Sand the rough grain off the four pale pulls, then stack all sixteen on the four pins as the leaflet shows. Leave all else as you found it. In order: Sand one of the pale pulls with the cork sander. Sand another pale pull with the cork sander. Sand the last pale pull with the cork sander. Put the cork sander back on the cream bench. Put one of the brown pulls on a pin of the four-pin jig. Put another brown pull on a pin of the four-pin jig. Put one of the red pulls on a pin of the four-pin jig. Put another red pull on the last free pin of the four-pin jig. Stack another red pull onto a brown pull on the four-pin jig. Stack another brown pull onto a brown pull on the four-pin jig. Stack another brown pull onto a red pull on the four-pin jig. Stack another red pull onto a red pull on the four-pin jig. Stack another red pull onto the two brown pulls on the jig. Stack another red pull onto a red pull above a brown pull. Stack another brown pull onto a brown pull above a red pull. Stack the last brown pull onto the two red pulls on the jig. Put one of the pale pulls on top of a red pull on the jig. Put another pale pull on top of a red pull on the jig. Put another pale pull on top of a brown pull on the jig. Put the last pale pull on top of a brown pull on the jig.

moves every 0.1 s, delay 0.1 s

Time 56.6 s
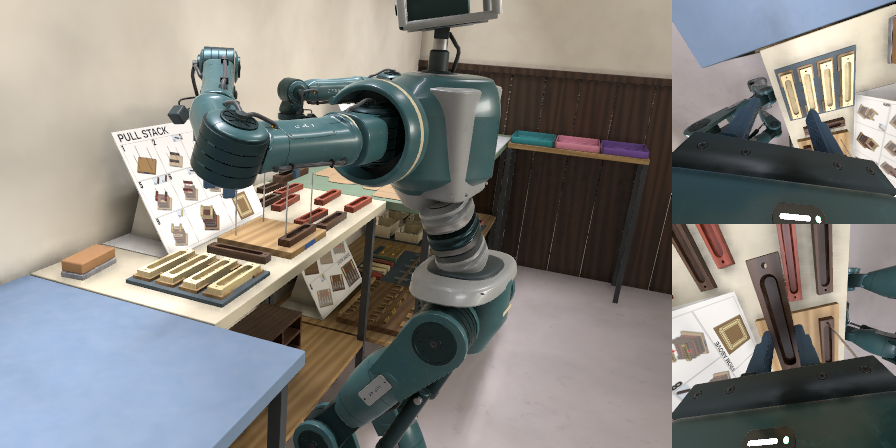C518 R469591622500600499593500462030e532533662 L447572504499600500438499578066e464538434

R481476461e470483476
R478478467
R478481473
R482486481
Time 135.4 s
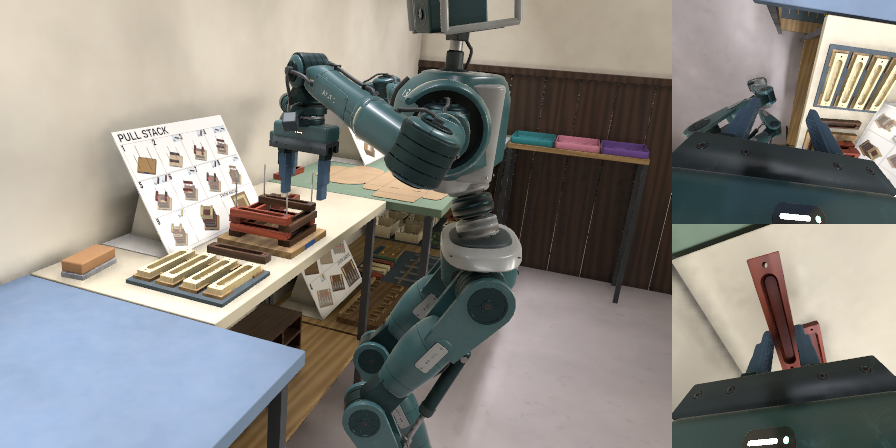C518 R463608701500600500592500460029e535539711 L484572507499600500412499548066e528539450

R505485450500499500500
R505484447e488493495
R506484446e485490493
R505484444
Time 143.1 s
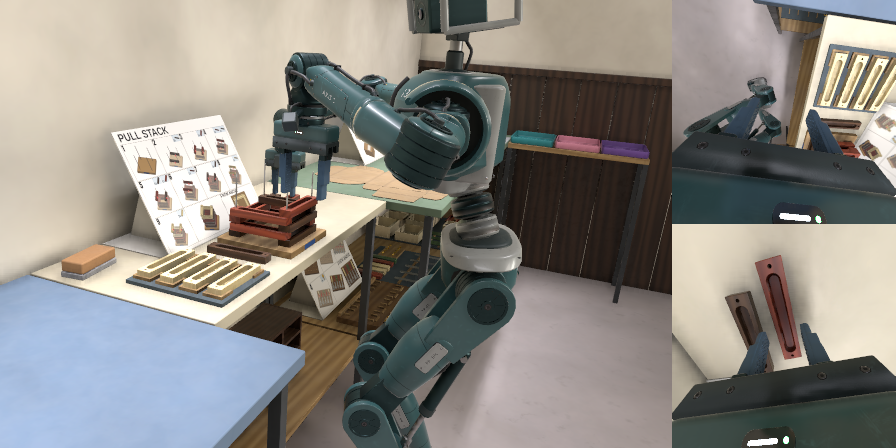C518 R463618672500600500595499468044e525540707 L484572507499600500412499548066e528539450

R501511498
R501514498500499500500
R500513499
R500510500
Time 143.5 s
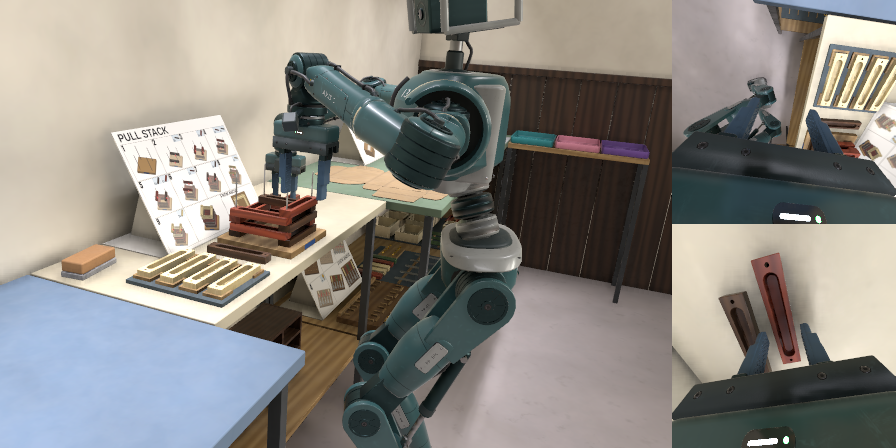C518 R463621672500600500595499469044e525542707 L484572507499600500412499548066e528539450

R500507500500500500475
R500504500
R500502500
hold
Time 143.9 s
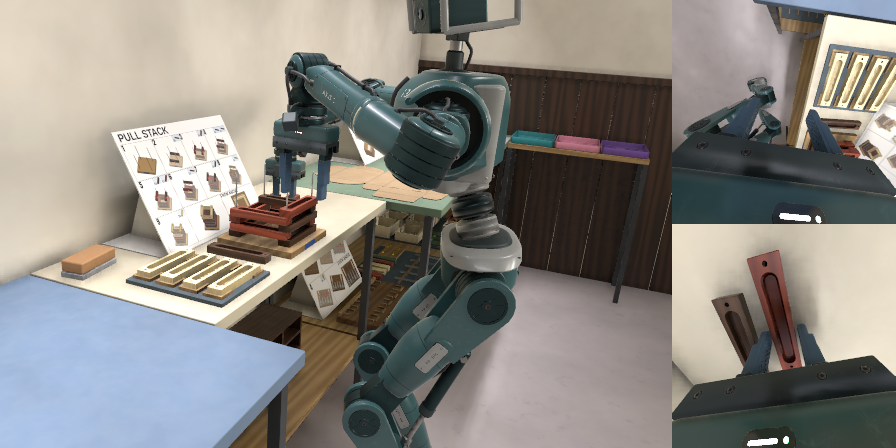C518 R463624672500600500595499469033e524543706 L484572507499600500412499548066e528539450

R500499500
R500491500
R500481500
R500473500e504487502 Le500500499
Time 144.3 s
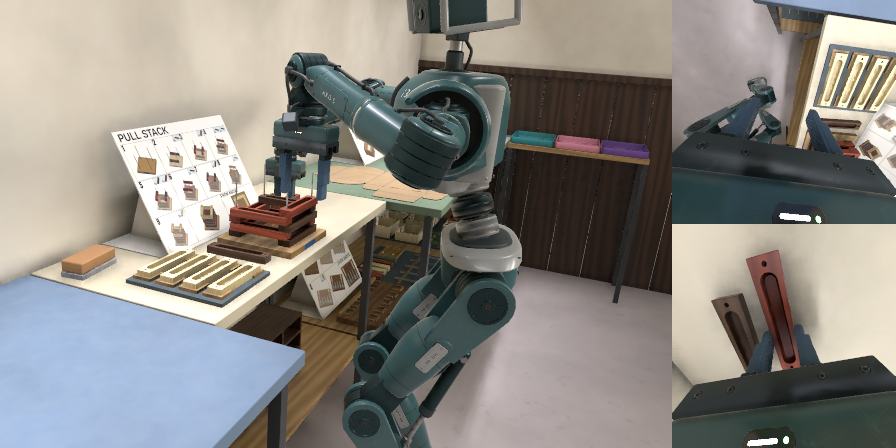C518 R463623672501600500595499469029e524543706 L484572507499600500412499548066e528539450

R500471501
R500477500
R500486500
R501493500
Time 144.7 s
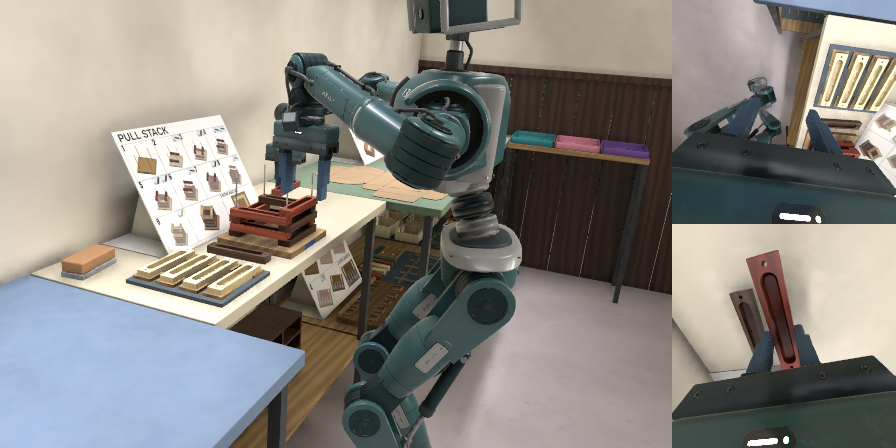C518 R463612672500600499595500469029e526538707 L484572507499600500412499548066e528539450

hold
R500500500
hold
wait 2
R502495490
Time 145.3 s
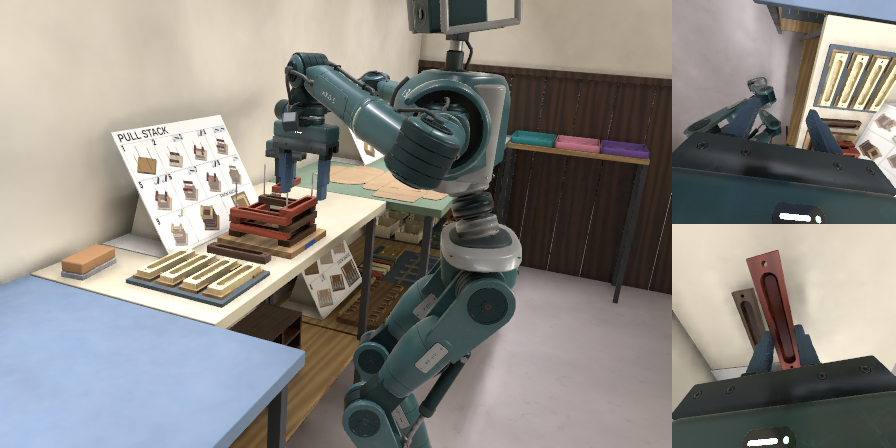C518 R463611672500600499595499469029e526538707 L484572507499600500412499548066e528539450

R504490479
R506485468500501500500
R507482462
R508480456500501500500
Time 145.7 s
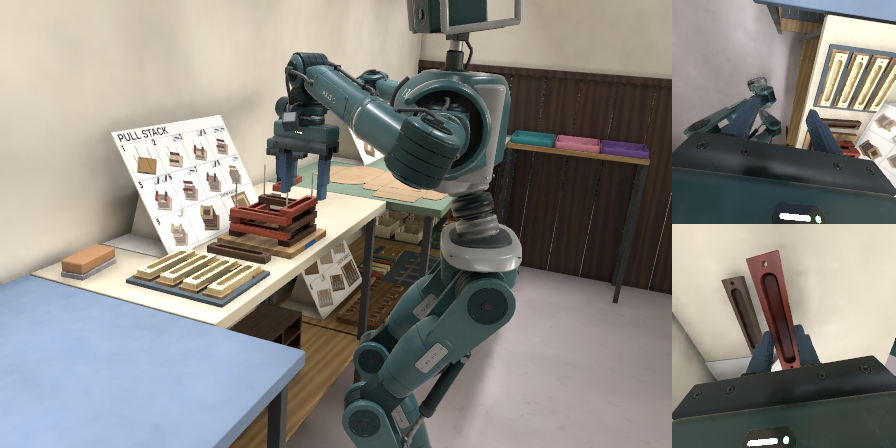C518 R465607664500600499595499468029e524536706 L484572507499600500412499548066e528539450

R508478453500501500500
R507477450500501500500e476485482
R506476448500501500500
R503476447500501500500
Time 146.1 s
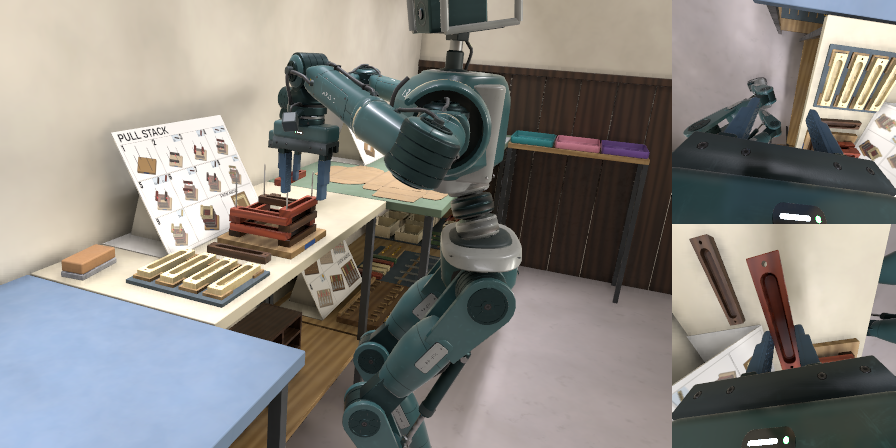C518 R468598645500600500594500467029e516532701 L484572507499600500412499548066e528539450

R500476448499502500500
R496476449
R493477452500501500500
R487478455500501500500
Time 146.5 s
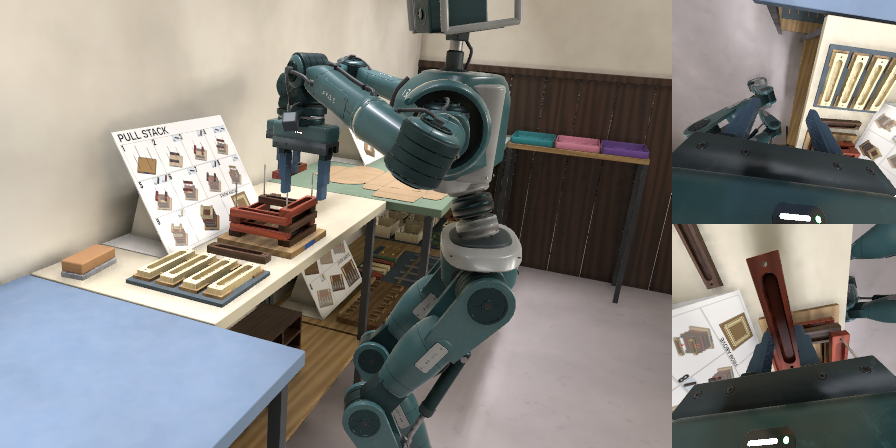C518 R468588623500600500594500465029e504526688 L484572507499600500412499548066e528539450

R482480459500502500500e479487463
R479483466e483489465
R479485471499501500500e486492468
R482489480499501500500
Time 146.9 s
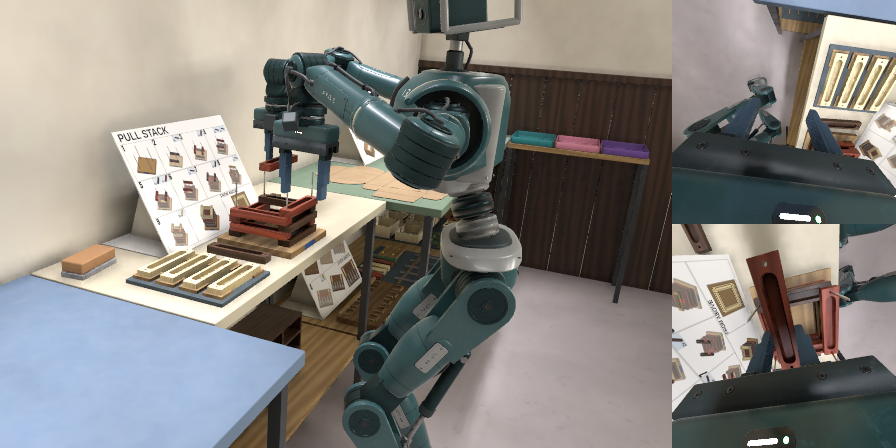C518 R461580606501600500593500463029e495521672 L484572507499600500412499548066e528539450

R486492487
R492497494
R497499497
hold
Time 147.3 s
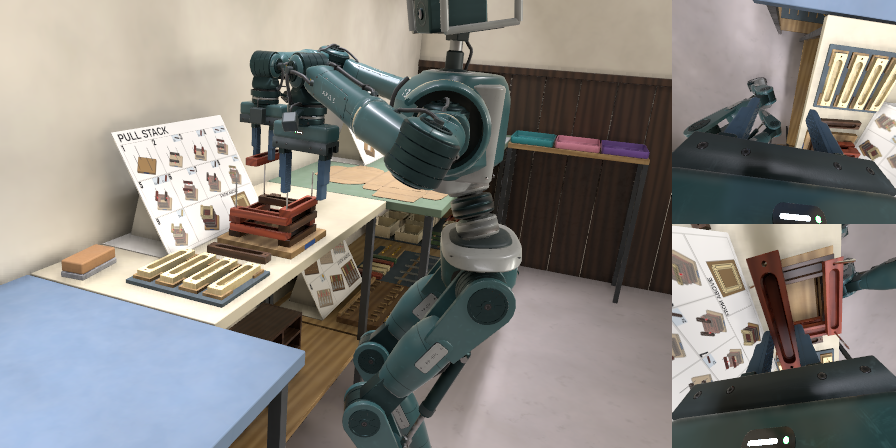C518 R455576600501600500592499462029e492520665 L484572507499600500412499548066e528539450

hold
hold
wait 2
R489501500
R479503499
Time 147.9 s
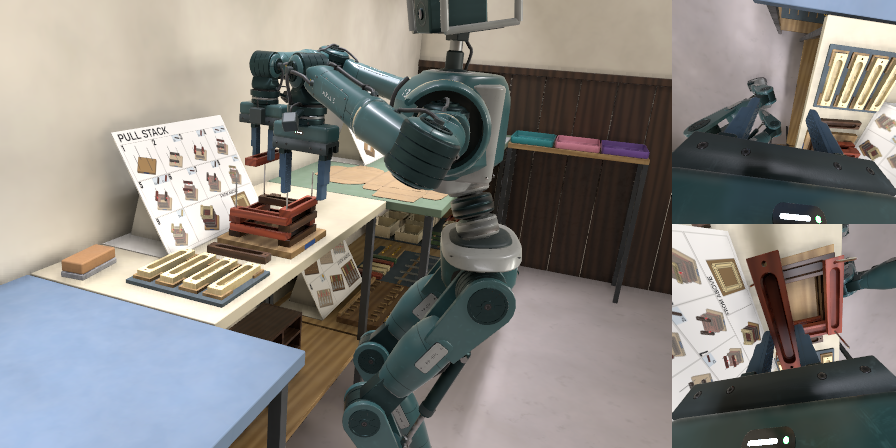C518 R455576600500600500592499462029e492520665 L484572507499600500412499548066e528539450

R478505498
R484507498
R491508499
R497508500
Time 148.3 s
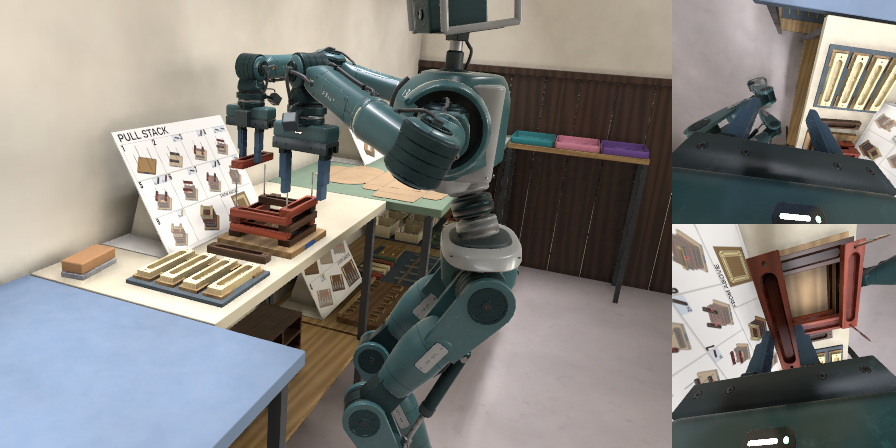C518 R447579599500600500592499462029e490522660 L484572507499600500412499548066e528539450

R500508500
R500510500
R500514500
R500520500
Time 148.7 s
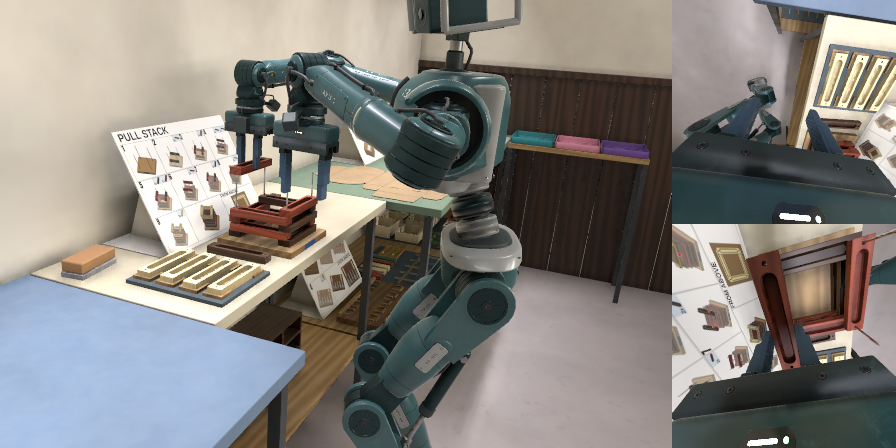C518 R446583599500600500592500462029e489524660 L484572507499600500412499548066e528539450

R500529499
R500536500
R500535500
R500528500
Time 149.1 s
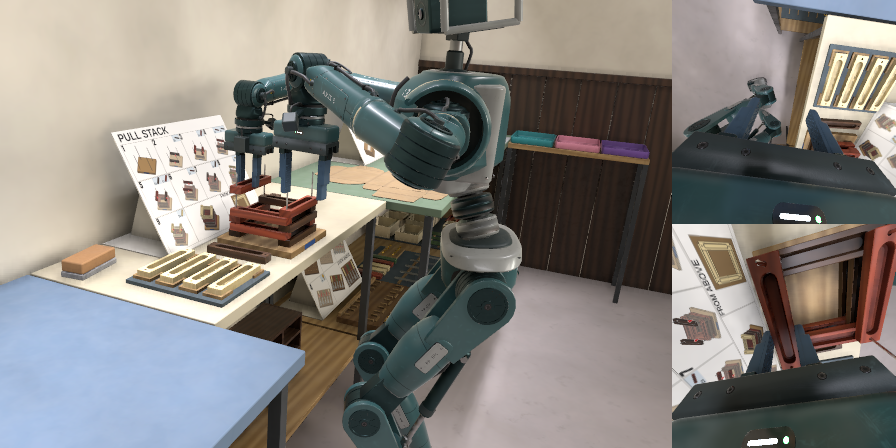C518 R446595599500600500593500462029e488530660 L484572507499600500412499548066e528539450

R500518499
R500510499500500500515
R500504500
hold
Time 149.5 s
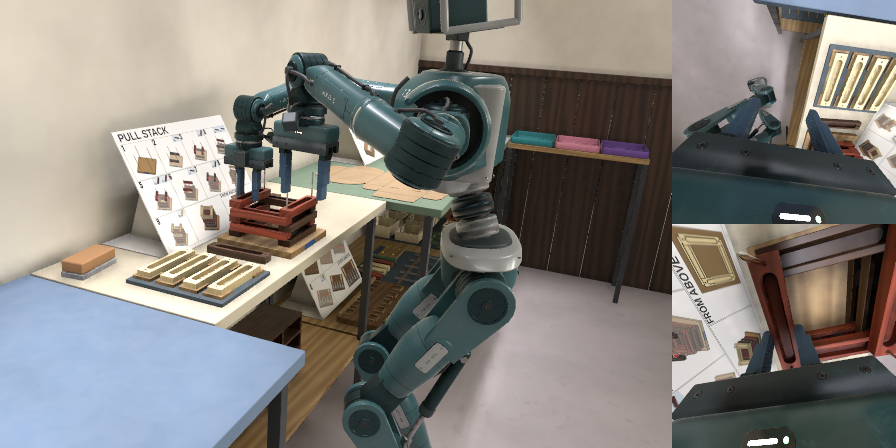C518 R446602599500600500593500462035e487534660 L484572507499600500412499548066e528539450

hold
hold
hold
R500490500
R499482502
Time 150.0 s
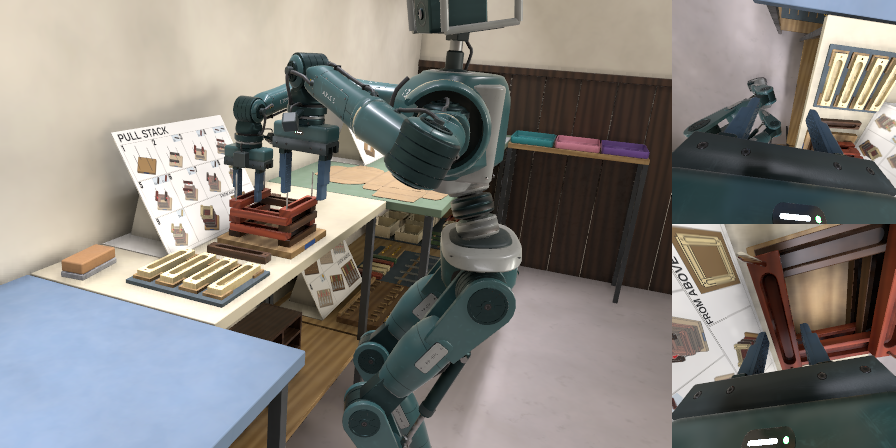C518 R446602599501600500593499462044e487534660 L484572507499600500412499548066e528539450

R494481510
R489485519
R485490529
R485493535
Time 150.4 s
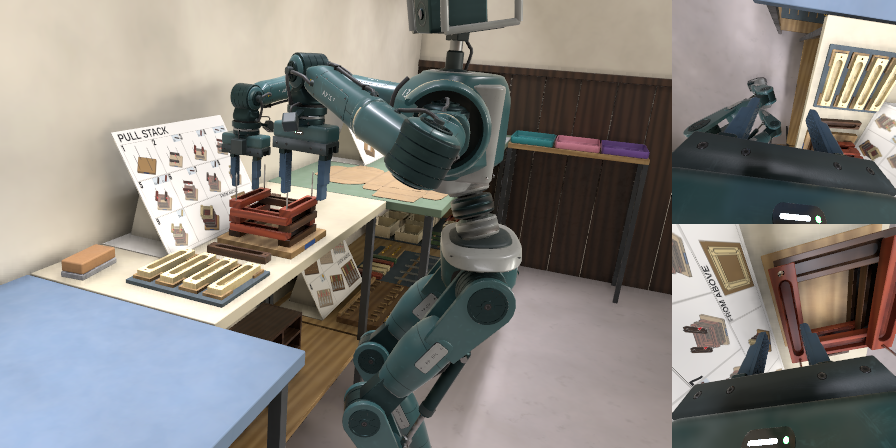C518 R443595604500600500593500462044e488531662 L484572507499600500412499548066e528539450

R489496541500501501500
R493498545
R502502547501500501500e517496532
R510504547501499501500
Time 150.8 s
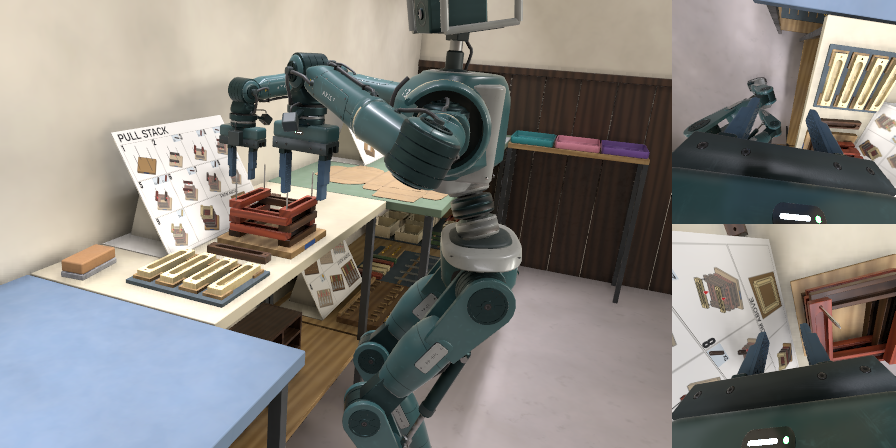C518 R439594622499600500592500461044e492531672 L484572507499600500412499548066e528539450

R517506547501500502500
R521508547501500502500
R522511546501500502500
R520513544501499502500
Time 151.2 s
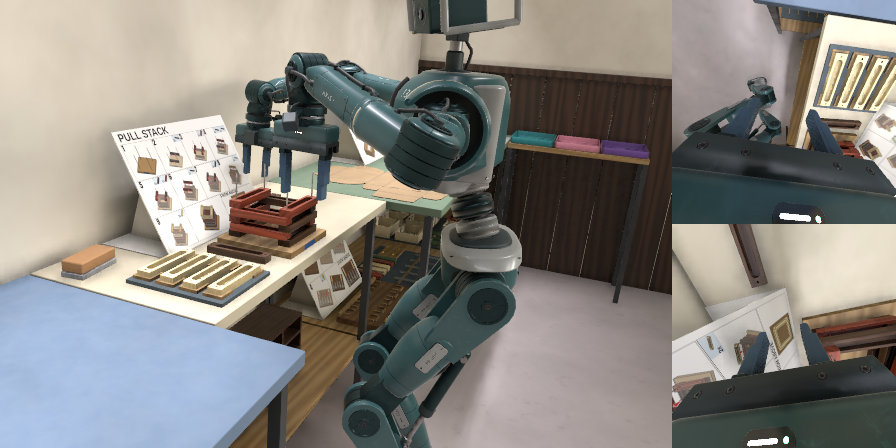C518 R447596641497600501592503462044e503531688 L484572507499600500412499548066e528539450

R516517542502499502500
R510521540
R502524536501500502500
R495526533501500503500
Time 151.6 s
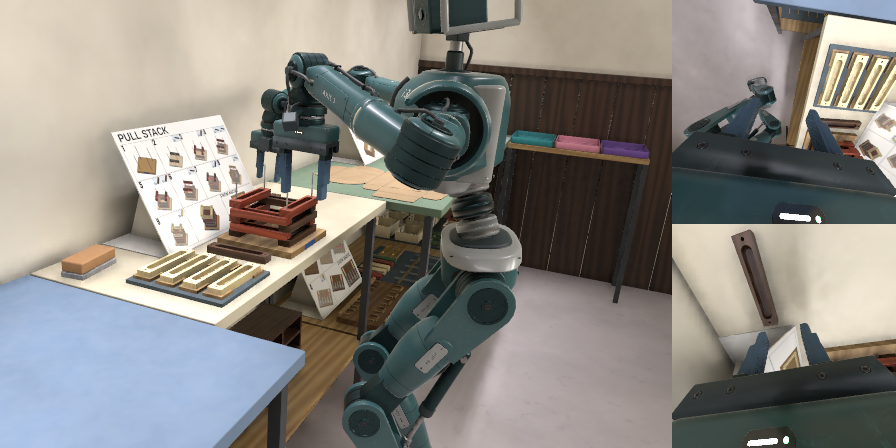C518 R453604658494600502593506463044e514534699 L484572507499600500412499548066e528539450

R491525527
R490523521501499502500
R492518513501499502500e500504500
R496513506501500502500
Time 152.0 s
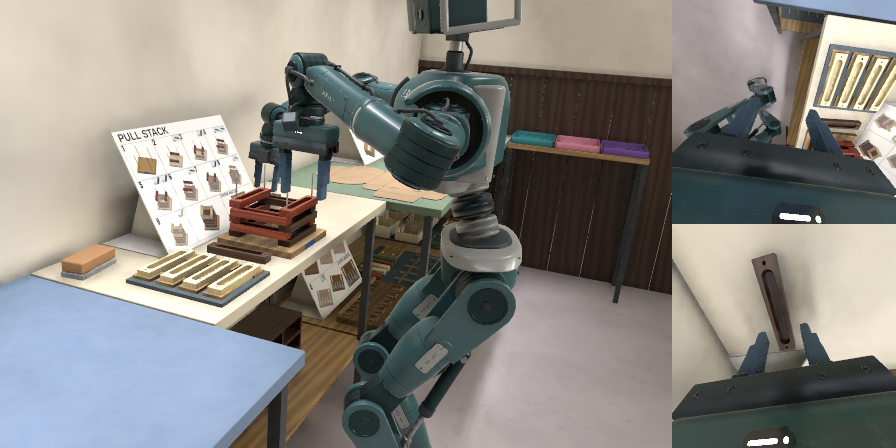C518 R449614669490599503593510464044e517539702 L484572507499600500412499548066e528539450

R498506502
hold
R499500500
hold
hold
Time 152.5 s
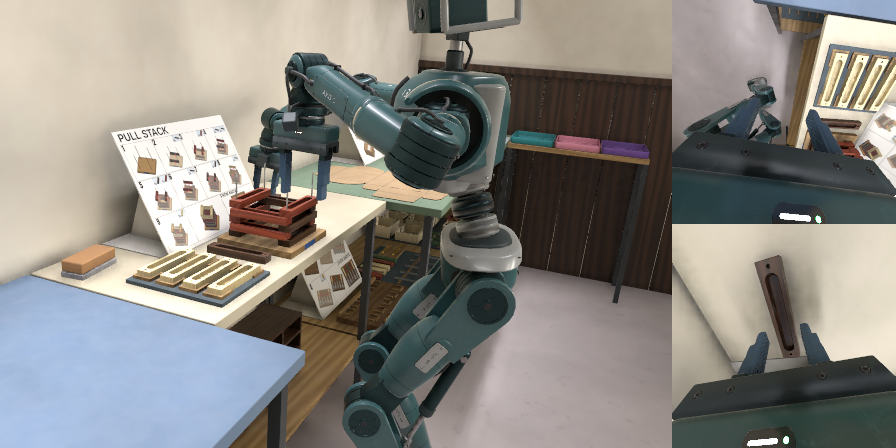C518 R448617670489599504593512464044e517540702 L484572507499600500412499548066e528539450

R500500500
R500501500
R500506500
R500511500
R499514500
R498514500
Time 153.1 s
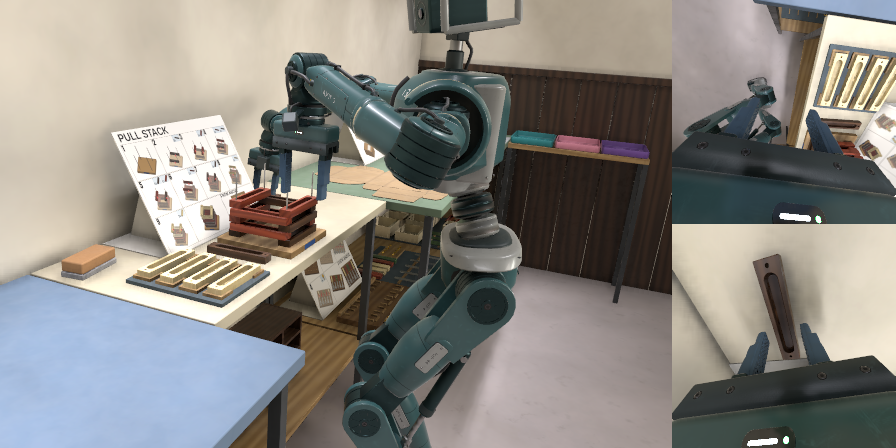C518 R448619670489599504593512464044e517541702 L484572507499600500412499548066e528539450

R499511500
R500508500500500499500
R505505499498500494500
R508504497496500489475
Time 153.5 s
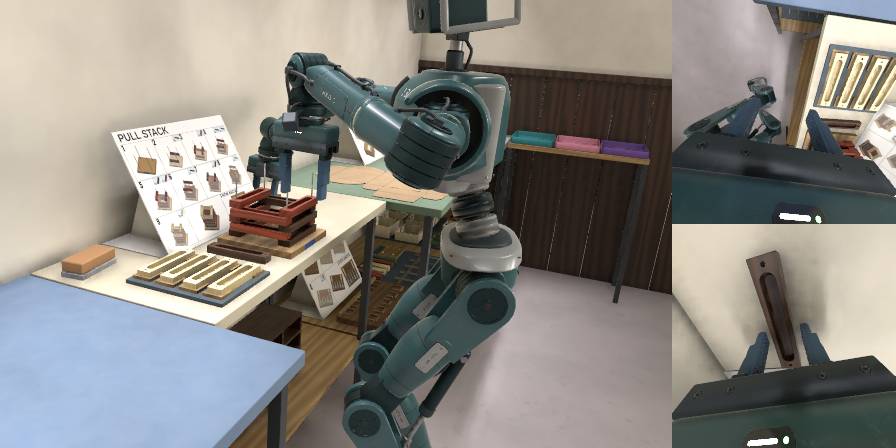C518 R448624670490599504593511464044e515543701 L484572507499600500412499548066e528539450

R507503497496500491500
hold
hold
R501499500
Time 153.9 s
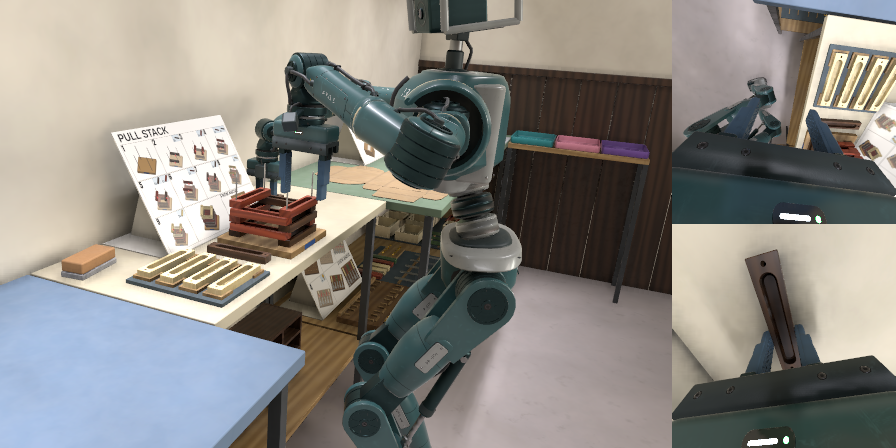C518 R450625669500600500593500464030e513544699 L484572507499600500412499548066e528539450

R500491500
R500481500
R500473500
R500471500
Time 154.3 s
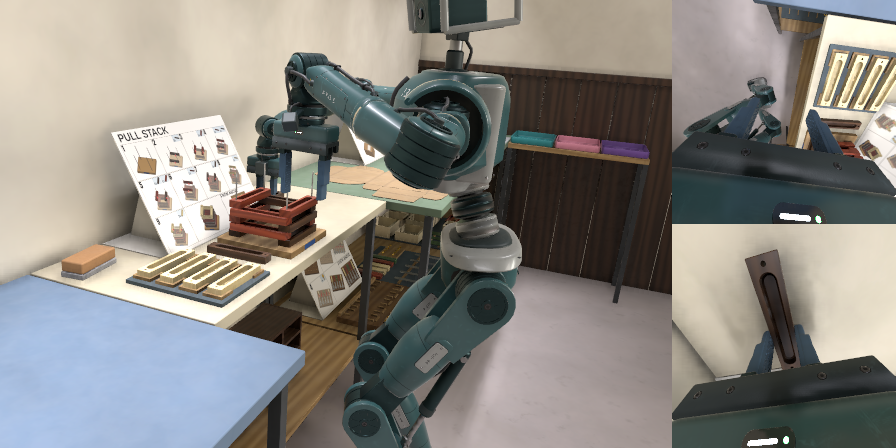C518 R450621669500600500593500464029e514542700 L484572507499600500412499548066e528539450

R500476500
R500485500
R500493500
hold
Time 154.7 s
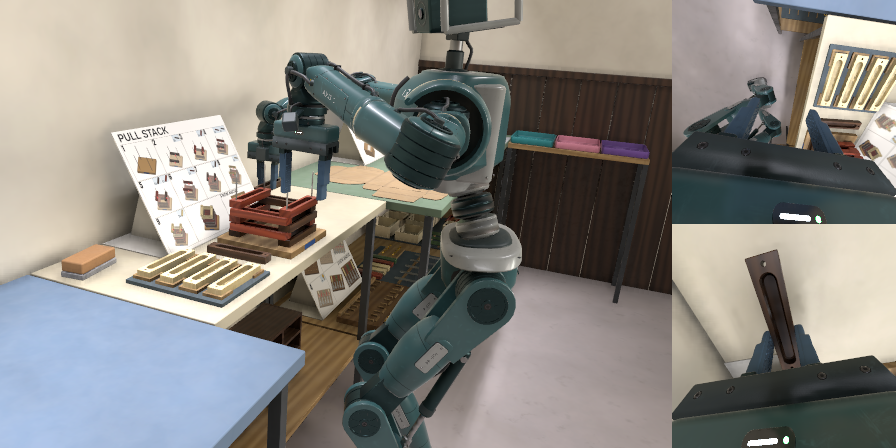C518 R450612669500600500593500464029e515539701 L484572507499600500412499548066e528539450

hold
hold
R505496499500496500500
R509491497500491500500
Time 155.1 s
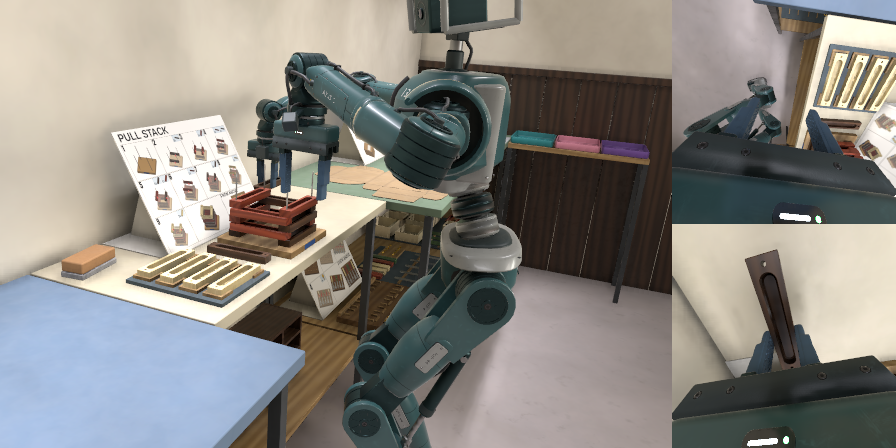C518 R450611669500600500593499464029e516538701 L484572507499600500412499548066e528539450

R511486492500486500500e505491503
R511484486500483500500
R510482480500481500500
R510480476500480500500
